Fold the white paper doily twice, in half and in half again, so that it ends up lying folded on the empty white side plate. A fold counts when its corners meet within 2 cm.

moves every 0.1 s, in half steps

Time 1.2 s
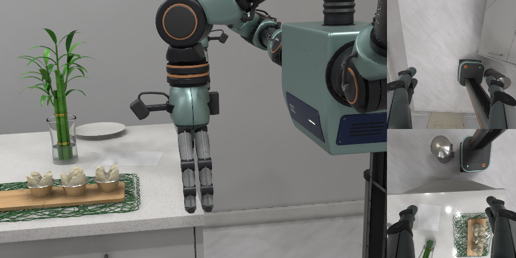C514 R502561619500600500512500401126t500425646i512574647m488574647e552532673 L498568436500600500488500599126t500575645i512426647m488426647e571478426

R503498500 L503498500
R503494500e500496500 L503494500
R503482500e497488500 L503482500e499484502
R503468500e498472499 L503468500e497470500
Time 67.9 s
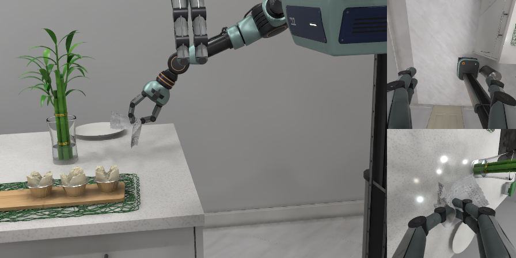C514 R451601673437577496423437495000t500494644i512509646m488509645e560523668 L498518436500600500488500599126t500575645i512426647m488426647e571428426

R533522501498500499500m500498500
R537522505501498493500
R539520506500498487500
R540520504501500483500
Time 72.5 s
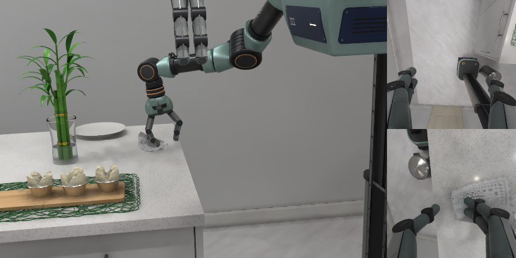C514 R474616676517599503403517483045t500469646i512532647m488531648e539543649 L498518436500600500488500599126t500575645i512426647m488426647e571428426

R521474512500492500500m500499499
R524490514500492500500i500498499
R517512511500492500500m500499499
R507524503500494500500
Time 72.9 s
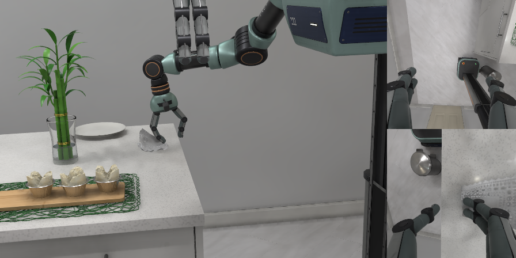C514 R478616678517599504404517477043t500469646i512530647m488530647e543541653 L499518436500600500488500599126t500575645i512426647m488426647e571428426

R501526498
R500520497
R501516498
R503512500
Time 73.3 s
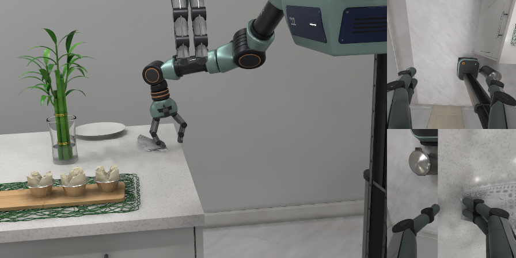C514 R478620678516599505404517476042t500469646i512529646m488528646e541543651 L498518436500600500488500599126t500575645i512426647m488426647e571428426

hold
R504506501
Ri500502501m500503502
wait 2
Rm500504502
R504504501i500503501
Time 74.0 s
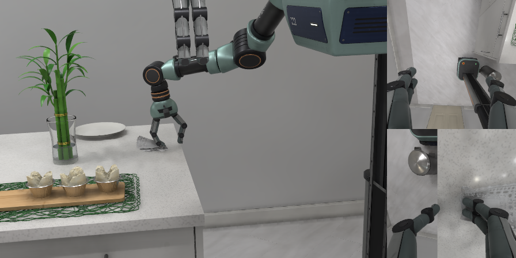C514 R478620678516599505404517476041t500469646i512528646m488528646e541543650 L498518435500600500488500599126t500575645i512426647m488426647e571428426

R504492501m500505502
R504474501
R502452501497500507500i500501500
R497434500495500519500i500499499m500500499
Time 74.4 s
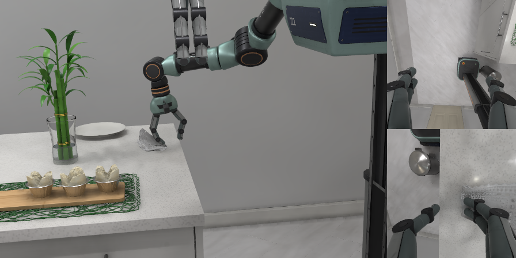C514 R478617678516599504404516476045t500469646i512531647m488532648e544540654 L498518436500600500488500599126t500575645i512426647m488426647e571428426

R483422496494504523500m500498499
R468420492494508521500
R474448494494506513500m500498499
R490480497
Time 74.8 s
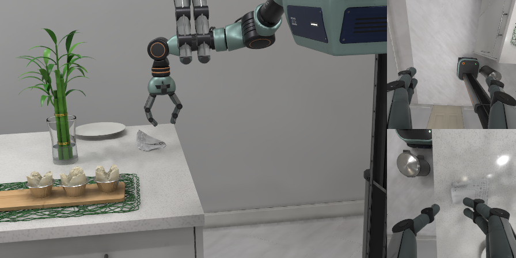C514 R472601677500600500402500479043t500469646i512529646m488530647e549530663 L499518436500600500488500599126t500575645i512426647m488426647e571428426

hold
hold
hold
R506496499500486500500t500502499i500499500m500499500
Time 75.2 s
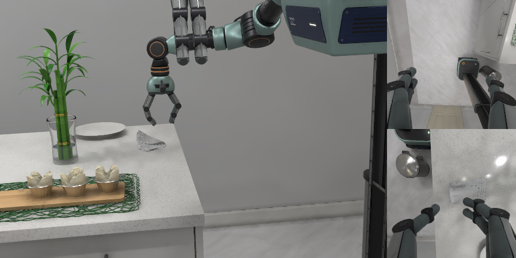C514 R472601677500600500402500479043t500469646i512529646m488529646e549529663 L498518436500600500488500599126t500575645i512426647m488426647e571428426

R504496498500472500500
R501496498502466501500
R501496498502466501500t500501500m500499500
R503496500500466500500
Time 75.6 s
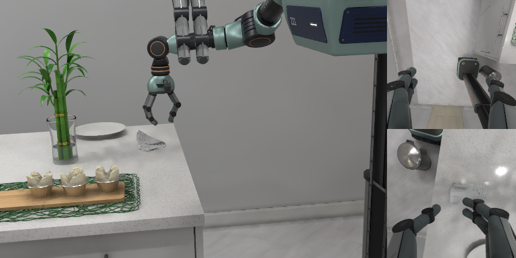C514 R472601677500600500409500458040t500471645i512529646m488528646e549529663 L498518436500600500488500599126t500575645i512426647m488426647e571428426

R503496500500460500500i500499500m500499500
R503496500500438500500i500500501
R503496500502412501500t500501500i500499500m500499500
R503498500502400501500t500502500i500497500m500497500
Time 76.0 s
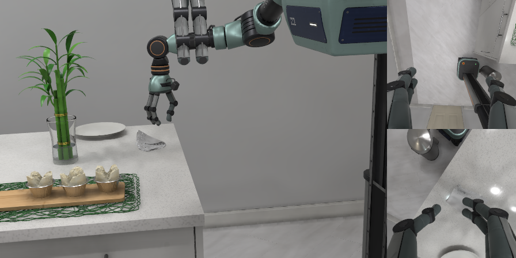C514 R472600677500600500438500422039t500472645i512529647m488528646e549529663 L498518436500600500488500599126t500575645i512426647m488426647e571428426

R504498498500398500500t500504500i500495500m500495500
R503498497500396500500i500495500
R495498496502404501500t500504500i500495500m500495500
R467500481507438501500t500501500i500499500m500499500
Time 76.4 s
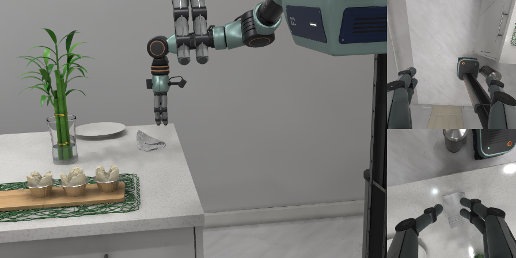C514 R471600677500600500507500400030t500476645i512523647m488523646e549529663 L498518436500600500488500599126t500575645i512426647m488426647e571428426

R435504466512474502500t500501500i500499500m500499500
R421518457515492504500i500499500
R430532459516496503500m500499500
R460540473513498503500
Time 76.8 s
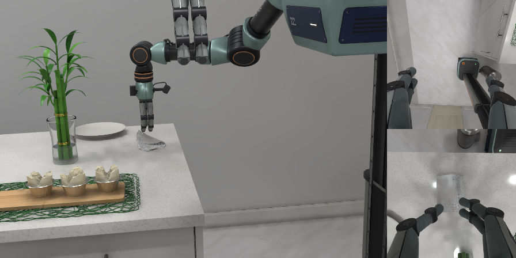C514 R457605670498600509520509402028t500476645i512522647m488522646e536542649 L498518436500600500488500599126t500575645i512426647m488426647e571428426

R488542490510500503500i500499500
R503540503t500501500
R506540502
R503536503i500501500m500501500
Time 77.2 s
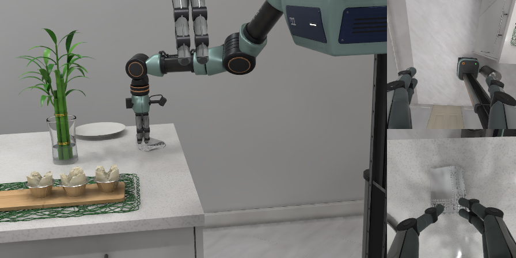C514 R455614669497599513520513403027t500477645i512521646m488521646e534546643 L499518436500600500488500599126t500575645i512426647m488426647e571428426

R500534503497500500500t500499500i500502500m500502500
R497526503494500498500
R500522500491500498500t500498500i500502500m500502500
R502514501493500499500
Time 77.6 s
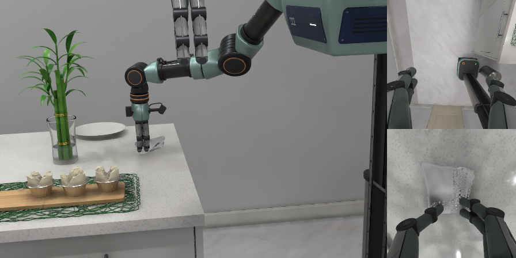C514 R455620670498600509520509403029t500476645i512523646m488523646e530546641 L498518436500600500488500599126t500575645i512426647m488426647e571428426

R505510504493500499500
R503508503493500499500t500499501
R503506503496500499500t500498501i500502501
Ri500503501
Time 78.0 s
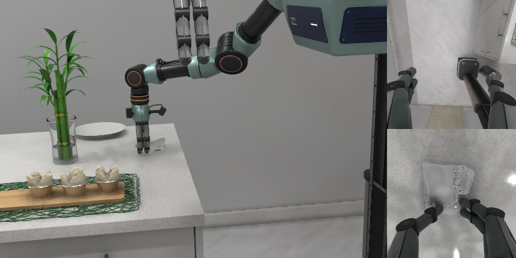C514 R455622670499600504521504402029t500476645i512522646m488523646e527545640 L499518436500600500488500599126t500575645i512426647m488426647e571428426

R504506501498500499500
Ri500504502
Rt500498501
R503504503t500499500i500503501
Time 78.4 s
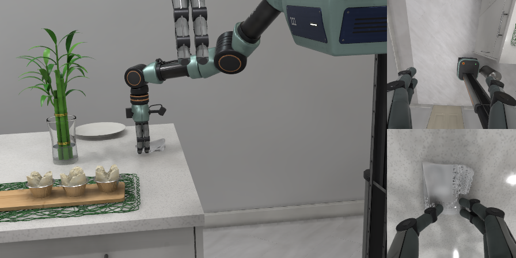C514 R455622670499600503521503402029t500476645i512522646m488523646e527544640 L498518436500600500488500599126t500575645i512426647m488426647e571428426

R503504503502500501500t500503499i500499500m500498500
R502506504t500506499i500497500m500496500
R502506507t500505499m500496499
R504504508t500504499
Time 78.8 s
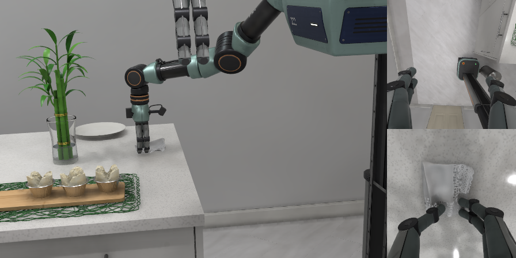C514 R454622671499600504521504402023t500480644i512520646m488520646e527544640 L498518435500600500488500599126t500575645i512426647m488426647e571428426

R502504510t500503500i500497500m500497500
R501504508t500503500
R502504507
R503504505t500503500i500497500m500498500
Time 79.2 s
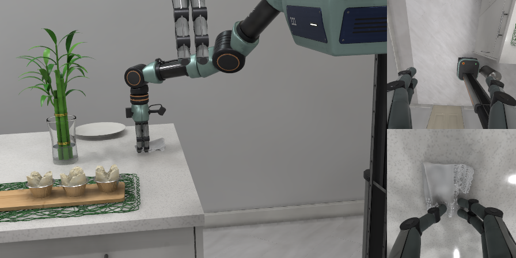C514 R454622672499600504521504402019t500483644i512519646m488518646e526544641 L498518436500600500488500599126t500575645i512426647m488426647e571428426

R503504505i500496500m500498500
Rm500498500
Rt500502499i500496500m500498500
Rt500503499m500498500
hold
Ri500497500
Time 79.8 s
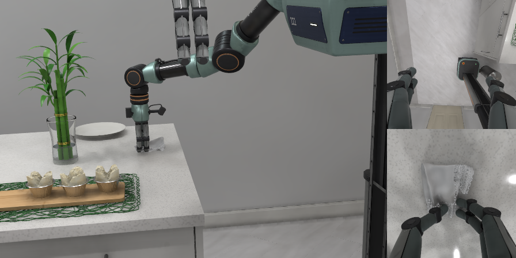C514 R454622672499600504521504402012t500486644i512516645m488514646e526543641 L498518436500600500488500599126t500575645i512426647m488426647e571428426

Rm500499500
R504500501
R504492501t500500501i500499500
R504482501m500501500
R503468500t500497501i500501501m500503501
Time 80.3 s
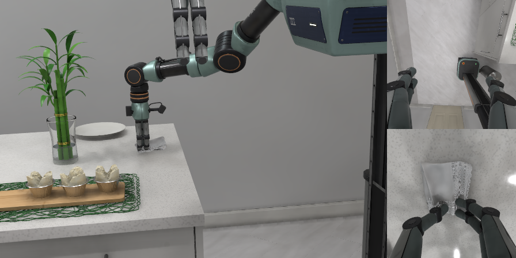C514 R454620672499600504521504402012t500486645i512515646m488514646e527543641 L498518436500600500488500599126t500575645i512426647m488426647e571428426

R503456500t500492501i500506501m500507501
R504442501t500489501i500509501m500509501
R510432500497500500500t500493500i500506500m500506500
R527434504494500498500t500493500i500507500m500507500
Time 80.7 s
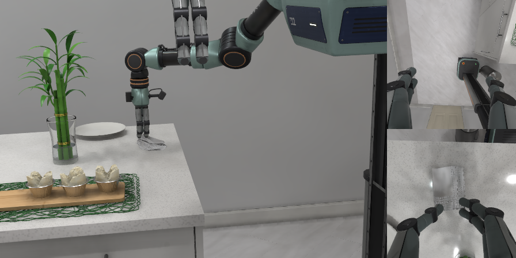C514 R455607672499600503521503402029t500476645i512522647m488522646e531541646 L498518436500600500488500599126t500575645i512426647m488426647e571428426

R536448506493500497500
R525472504
R508492499
hold
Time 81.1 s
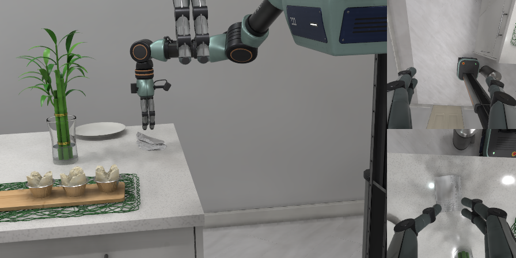C514 R459602673500600500521500402037t500472645i512526647m488526647e536539652 L499518436500600500488500599126t500575645i512426647m488426647e571428426

hold
hold
hold
hold
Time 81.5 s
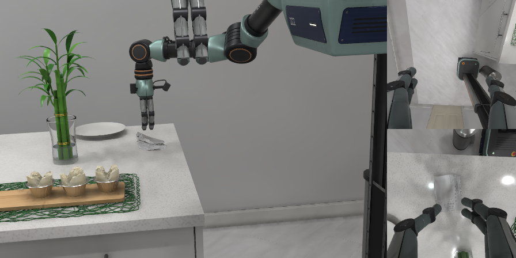C514 R459603673500600500521500402037t500472645i512527647m488526647e536539652 L498518436500600500488500599126t500575645i512426647m488426647e571428426

hold
R531506512502512501500t500501500i500499500
R555520524504522501500
R555540524504526501500t500502500m500499500
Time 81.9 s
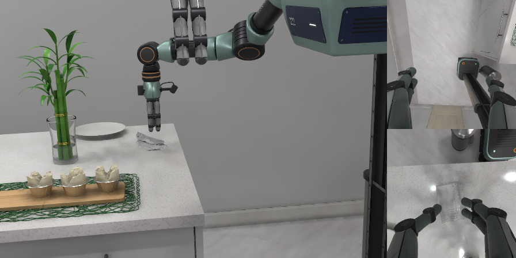C514 R466606676500600503511503401036t500473645i512526647m488526647e542537656 L498518436500600500488500599126t500575645i512426647m488426647e571428426

R537556515503524503500t500501500
R518556507502514501500
R506548499
R498536499498502499500
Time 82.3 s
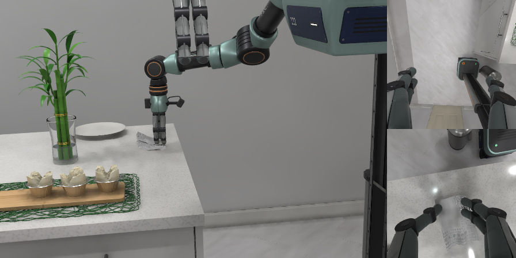C514 R469617677500600503502503400034t500474645i512526647m488526647e544541654 L498518436500600500488500599126t500575645i512426647m488426647e571428426

R500528500497500500500
R503518500497500500500
R506514499497500500500
R504514501496500499500t500499500
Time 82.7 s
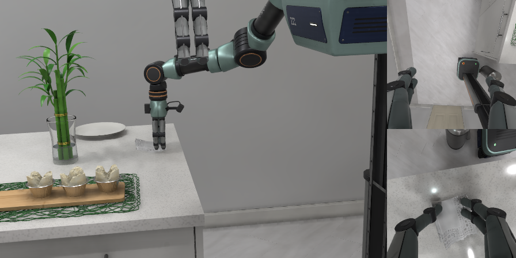C514 R469621677500600501501501400034t500474645i512525647m488525646e542542651 L498518436500600500488500599126t500575645i512426647m488426647e571428426

R504514501496500499500
R503512500496500499500
hold
hold
Rt500498501
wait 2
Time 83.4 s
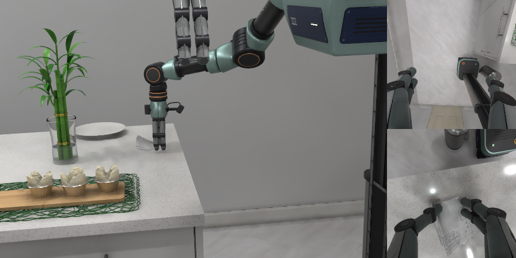C514 R469622677500600499501499400033t500474645i512525646m488525646e540542651 L498518435500600500488500599126t500575645i512426647m488426647e571428426

R506496499m500500501
R506484499t500498502
R502466501t500498501i500501500m500501501
R502448501t500499500
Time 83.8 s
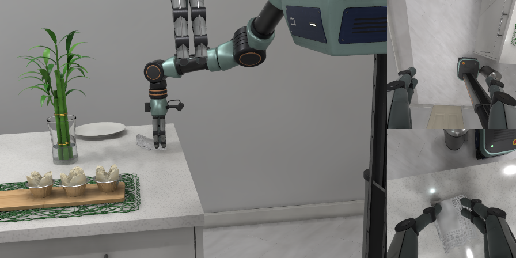C514 R469618678500600498501498400036t500472646i512525647m488526647e542541653 L498518436500600500488500599126t500575645i512426647m488426647e571428426

R504436498t500501499m500500499
R505432497
R504456498
R503484500
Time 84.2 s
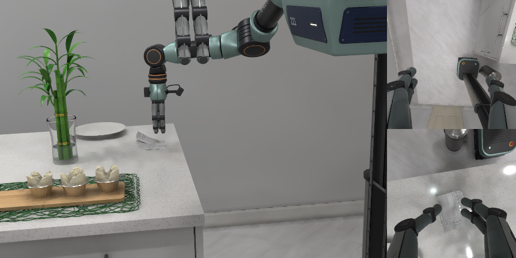C514 R469607677500600499502499400035t500473645i512526647m488525646e545535658 L498518436500600500488500599126t500575645i512426647m488426647e571428426

hold
hold
hold
hold
